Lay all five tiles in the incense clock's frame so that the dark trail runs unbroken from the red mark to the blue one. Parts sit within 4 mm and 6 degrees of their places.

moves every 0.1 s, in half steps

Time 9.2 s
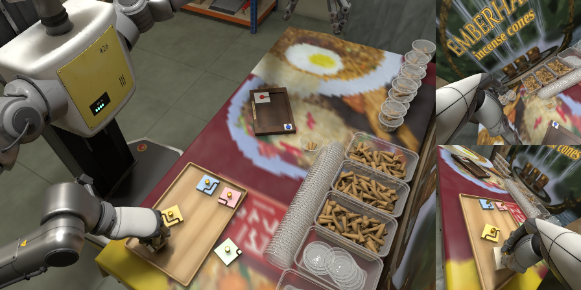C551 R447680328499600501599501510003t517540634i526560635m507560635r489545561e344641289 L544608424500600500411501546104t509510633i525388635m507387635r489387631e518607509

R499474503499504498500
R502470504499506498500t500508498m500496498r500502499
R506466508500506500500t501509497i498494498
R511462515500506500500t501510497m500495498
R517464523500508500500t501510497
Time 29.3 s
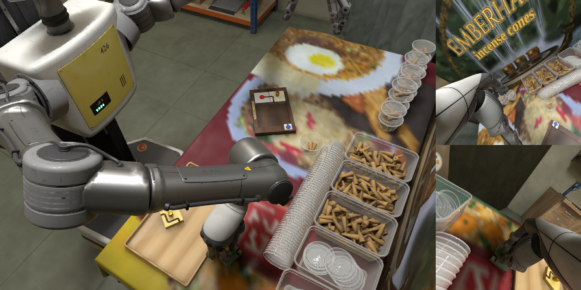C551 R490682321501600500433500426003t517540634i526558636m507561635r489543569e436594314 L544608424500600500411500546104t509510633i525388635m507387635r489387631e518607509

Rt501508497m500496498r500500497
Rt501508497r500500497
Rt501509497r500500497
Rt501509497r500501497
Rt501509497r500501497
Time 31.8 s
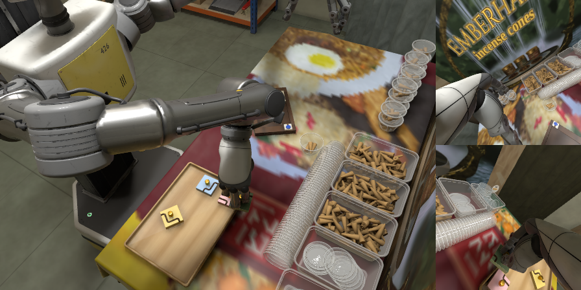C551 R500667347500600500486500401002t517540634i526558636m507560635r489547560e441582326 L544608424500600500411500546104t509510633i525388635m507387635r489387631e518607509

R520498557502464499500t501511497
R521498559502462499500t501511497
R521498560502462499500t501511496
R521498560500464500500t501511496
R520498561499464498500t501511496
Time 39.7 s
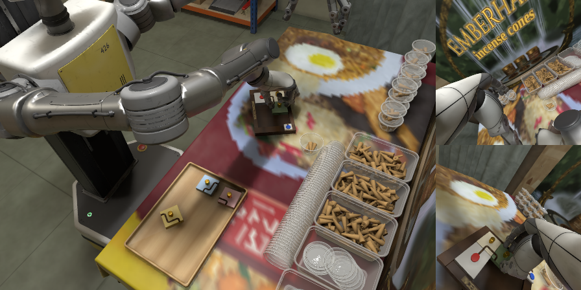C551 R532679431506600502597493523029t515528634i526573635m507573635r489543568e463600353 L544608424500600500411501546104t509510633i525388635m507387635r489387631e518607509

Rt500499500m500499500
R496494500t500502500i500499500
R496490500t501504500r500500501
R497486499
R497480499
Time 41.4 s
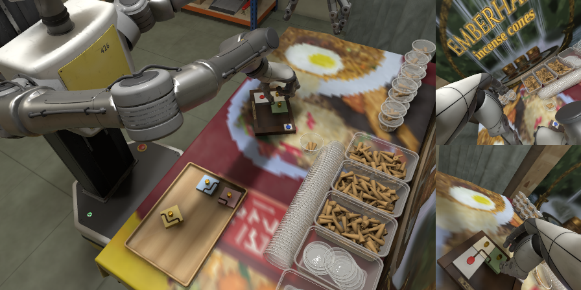C551 R532671430506600502597493523029t515528634i526573635m507573635r489543571e461595351 L544608424500600500411500546104t509510633i525388635m507387635r489387631e518607509

R477484471500504500500
R467486460501510502500
R460488452501514502500e478474468
R452488444499520503500
R448488440500524504500
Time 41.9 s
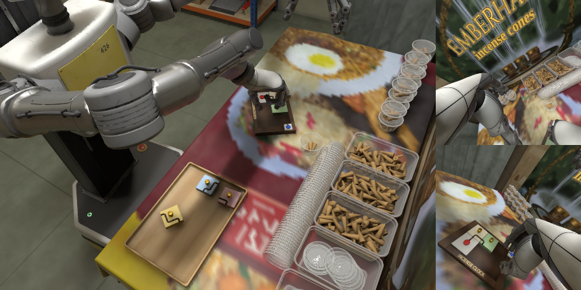C551 R521667417506600502599494510030t515528634i526574635m507574635r489544571e455588343 L544608424500600499411500546104t509510633i525388635m507387635r489387631e518607509

R444490435500526504500
R440492430500526504500
R435494425500528504500
R433496424500528504500
R435498423500526504500
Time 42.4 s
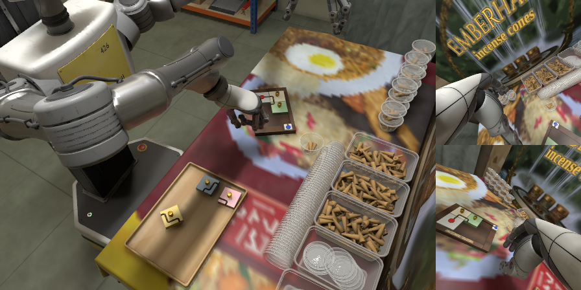C551 R506666400504600502599496487030t515528634i526574635m507574635r489544571e444582330 L544608424500600499411500546104t509510633i525388635m507387635r489387631e518607509

R437500423498526505500
R437502425498528505500e456484462
R438504426497528503500
R440506430497528503500
R446510434500526504500
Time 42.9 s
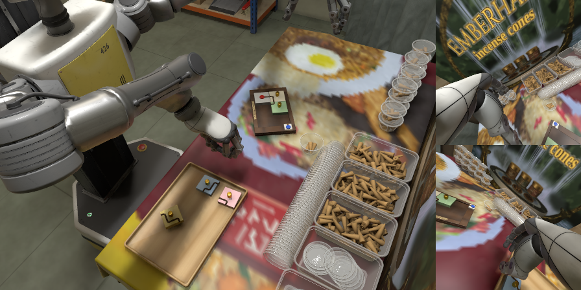C551 R488667379502600502592499460030t515528634i526574635m507574635r489544571e431578319 L544608424500600499411501546104t509510633i525388635m507387635r489387631e518608509

R453512442500526504500
R458514448497528503500
R465516458497524503500
R473516468499520503500
R483512477499514503500e498502496
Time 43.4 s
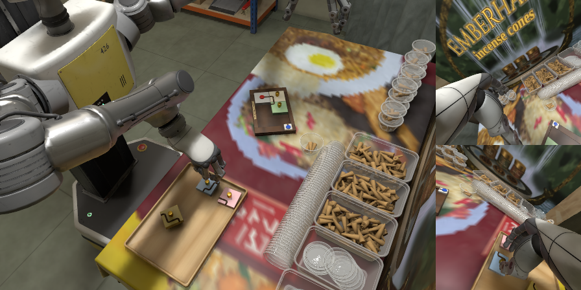C551 R479672367500600501581501442030t515528634i526574635m507574635r489544571e425580313 L544608424500600500411500546104t509510633i525388635m507387635r489387631e518608509

R491508484498508501500
R495504493
hold
hold
hold
R498502501
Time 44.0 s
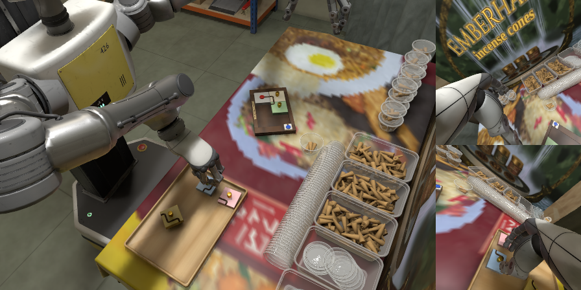C551 R478673366500600501580500440030t515528634i526574635m507574635r489544571e425580313 L544608424500600500411501546104t509510633i525388635m507387635r489387631e518607509

R498506501t500505500i500498500m500498500r500500499
R497512499t500500501i500499500m500499500r500500501
R497516499t500502500m500499500r500500501
R497518499t500498500r500500501
R497520499
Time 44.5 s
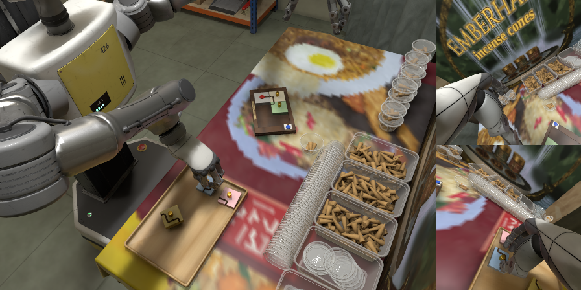C551 R478676365500600501580500440027t515530634i526573635m507573635r489543572e427582313 L544608424500600500411501546104t509510633i525388635m507387635r489387631e518607509

R497520499
R500516500
R500512500
R497508499
hold
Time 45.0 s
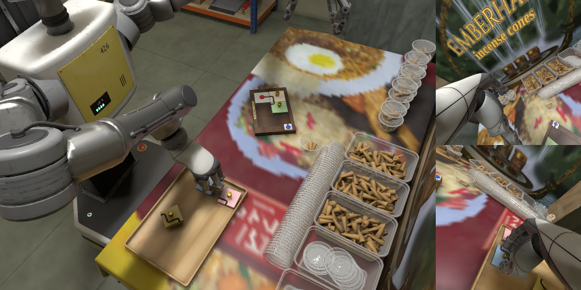C551 R478681365500600501580501440028t515528634i526573635m507573635r489543572e429585313 L544608424500600500411501546104t509510633i525388635m507387635r489387631e518607509

hold
Rt500501500i500499500m500499500
Rt500502500i499500500
Rt500506499i500498500m500497499r500500498
Rt500502500m500499500r500500499
Rt500502500i500499500m500499500
Rt500498501r500500501
Rt500501500i500499500
Rt500506498i500497499m500497499r500500499
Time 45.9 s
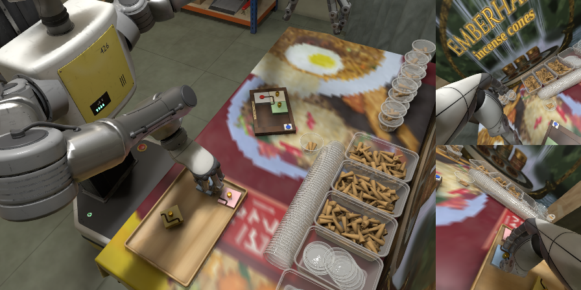C551 R478681365500600501580500440023t515532634i525571635m507570635r489543571e429585313 L544608424500600500411501546104t509510633i525388635m507387635r489387631e518607509

Rt500503500i500498500m500498500r500500501
Rt500503501i500497501m500496501
Rm500497501r500500501
Rt501503500i500496500m500496500
Rt501505500i500494500m500495500
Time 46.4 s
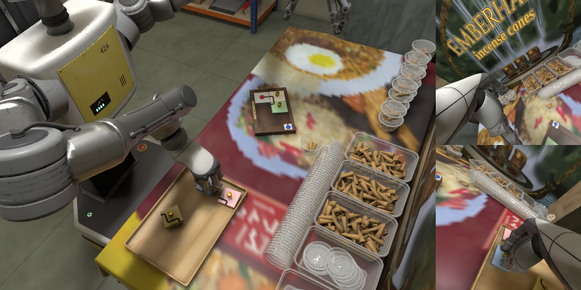C551 R478681365500600501580500440013t516536634i525566636m507565635r489543572e429585313 L544608424500600500411501546104t509510633i525388635m507387635r489387631e518607509

Rt501505500i500494500m500495500
Rt501505500i500494500m500495500
Ri500493500m500495500
Rt500500499i500498500m500497500
Rt501506498i499497498m500498498r500500499
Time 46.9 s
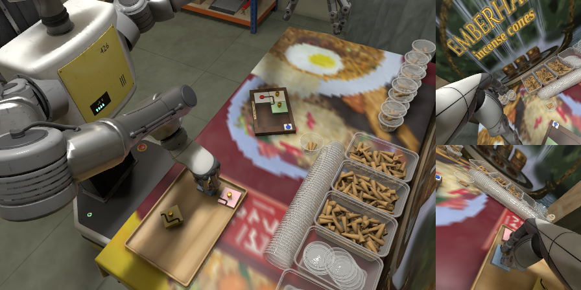C551 R478681365500600501580500440005t517539635i526560637m507560636r489543572e429585313 L544608424500600500411501546104t509510633i525388635m507387635r489387631e518607509

Rt501511496i499496497m500497497r500500497
Rt502515495i499495497m500496497
Rt501513496i499494498r500500497
Rt501511497r500500497
Rt501510497i498493498r500500497
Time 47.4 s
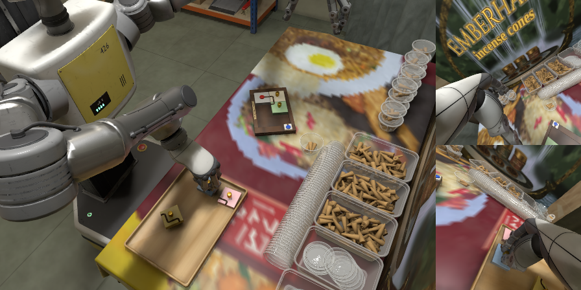C551 R478681365500600501580500440003t517542634i526561636m507560635r489544567e429585313 L544608424500600500411501546104t509510633i525388635m507387635r489387631e518607509

Rt501510497r500500497
Rt501511497r500501497
Rt501511496r500501497
R498494501t501511496r500501497
R498490501t501511496r500501497
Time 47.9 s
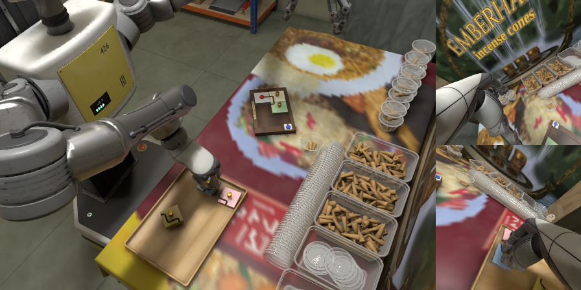C551 R478680365500600501580500440003t517542634i526561636m507560635r489545562e429585313 L544608424500600500411500546104t509510633i525388635m507387635r489387631e518607509

R498482501t501510496
R498474501t501510497r500501499
R501464502t501510497r500501499
R503458507500498500500t501511497
R508460518500494500500t501511496
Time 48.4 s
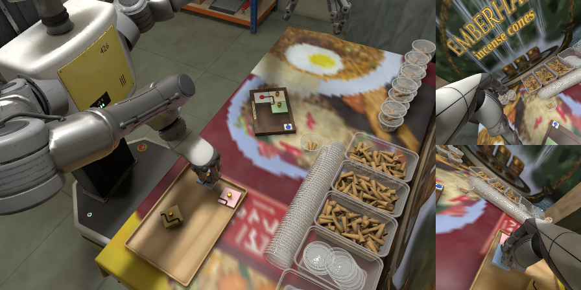C551 R479672367500600500581500441003t517541634i526561636m507560635r489546560e426581313 L544608424500600500411501546104t509510633i525388635m507387635r489387631e518607509

R516464528500492500500t501511496
R524472540500490500500t501511496
R528480549500486500500t501510497e529490531
R534488555500486500500t501510497e535494537
R536494559502486499500t500510497e540502537
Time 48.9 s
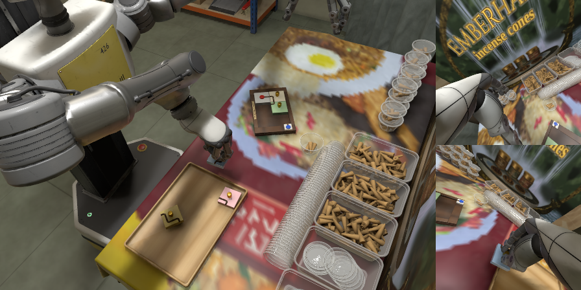C551 R487667379499600500587501450003t517541634i526561636m507560635r489546560e432577320 L544608424500600500411500546104t509510633i525388635m507387635r489387631e518607509

R539498560502484499500t501511496
R540498563502484499500t501511496
R539498566502486499500t501511496
R539498566501486497500t500510497
R539500566501486497500t500510497
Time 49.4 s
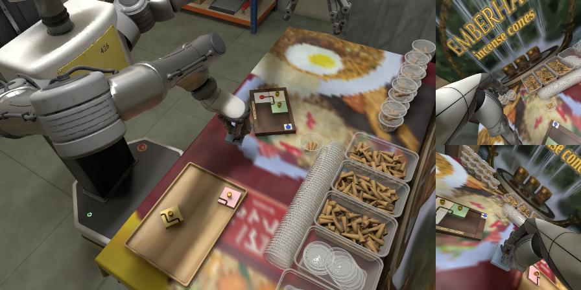C551 R499667397499600500593501463003t517541634i526561636m507560635r489546560e444579332 L544608424500600500411500546104t509510633i525388635m507387635r489387631e518607509

R538500564499484498500t500510497
R538500564500484500500t500511496
R538496564502486499500t500511496
R537496562503486497500t500511496
R536496559501486497500t500510497e525512544
